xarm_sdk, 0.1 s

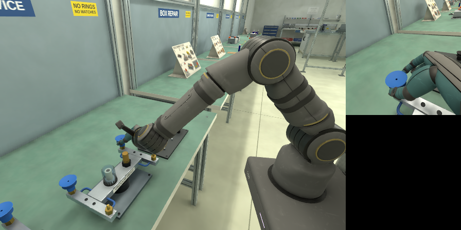R 617 -69 920, 78 -9 -61, -12 -99 -1, 20, tips 14 16 105, 13 59 105, 5 38 52. Base. Camera 374 425 1301, 12 -87 -48, -99 -13 0
arm.set_servo_cartesian([617.5, -68.7, 920.0, -179.2, -52.2, -7.4])
arm.set_gripper_position(213)
arm.move_thumb(14.0, 15.9, 104.8)
arm.move_index(13.0, 59.2, 105.2)
arm.move_middle(5.4, 38.1, 52.5)
base.move(0.0, 0.0, 0.0)

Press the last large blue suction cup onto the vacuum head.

arm.set_servo_cartesian([617.6, -68.6, 919.7, -179.2, -52.1, -7.4])
arm.set_gripper_position(262)
arm.move_thumb(14.0, 11.9, 104.8)
arm.move_index(13.0, 63.2, 105.2)
arm.move_middle(5.5, 38.1, 52.4)
base.move(0.0, -0.1, 0.0)
